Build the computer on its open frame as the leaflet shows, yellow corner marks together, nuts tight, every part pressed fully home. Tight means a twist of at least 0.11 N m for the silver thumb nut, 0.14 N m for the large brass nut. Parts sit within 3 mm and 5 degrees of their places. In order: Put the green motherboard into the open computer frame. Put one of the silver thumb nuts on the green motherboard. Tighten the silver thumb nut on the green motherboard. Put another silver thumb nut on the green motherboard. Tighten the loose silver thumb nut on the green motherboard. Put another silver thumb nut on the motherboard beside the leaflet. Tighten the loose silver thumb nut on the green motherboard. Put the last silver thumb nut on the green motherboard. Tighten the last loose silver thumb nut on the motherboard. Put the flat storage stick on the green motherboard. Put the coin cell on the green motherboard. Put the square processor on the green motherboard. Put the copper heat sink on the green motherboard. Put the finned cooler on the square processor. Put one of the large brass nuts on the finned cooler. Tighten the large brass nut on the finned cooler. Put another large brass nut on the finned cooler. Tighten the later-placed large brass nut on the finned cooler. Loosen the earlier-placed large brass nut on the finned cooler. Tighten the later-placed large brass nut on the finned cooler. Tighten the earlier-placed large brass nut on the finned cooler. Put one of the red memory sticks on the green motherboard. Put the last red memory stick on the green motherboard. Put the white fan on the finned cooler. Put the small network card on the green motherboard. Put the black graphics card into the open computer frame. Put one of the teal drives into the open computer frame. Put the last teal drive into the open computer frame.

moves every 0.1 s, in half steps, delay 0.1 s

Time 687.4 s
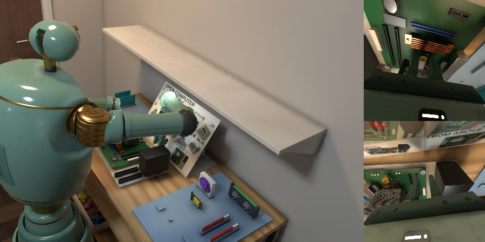C532 R497718546478596481571502429024e520647487 L457728561524596515444501583024e384695584

L507500491
L506498487
L501498491
L497498493
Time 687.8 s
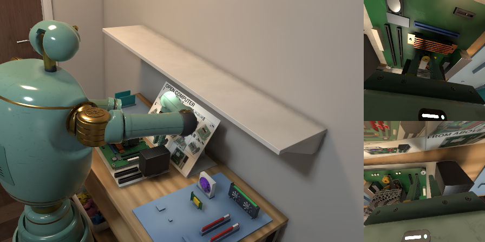C532 R497718546478596481571502429024e520647487 L458728560524596516444500583025e386695583

L494498490
L490498487
L489498487
L491498488
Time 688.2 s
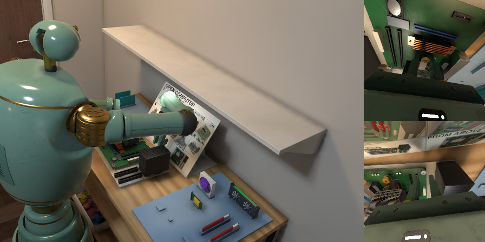C532 R497718546478596481571502429024e520647487 L457728559524596516444500583025e386695583

L491498495
L492498501
L491498506
L493500509
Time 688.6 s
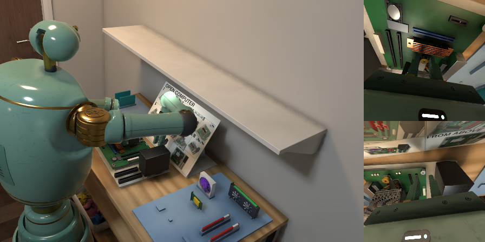C532 R497718546478596481571502429024e520647487 L455728559524596516444501583024e384696583

L499500507
L502500506
L506500509
L506500510
